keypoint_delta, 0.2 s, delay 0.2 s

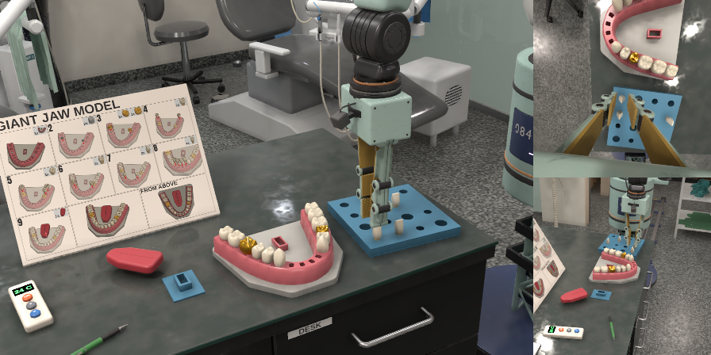R 167 601 1040, 0 100 0, -31 0 95, 29. Base. Camera 689, -3 45 89, 100 6 0

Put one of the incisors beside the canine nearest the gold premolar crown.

R501535500500500501499500500 B500500500
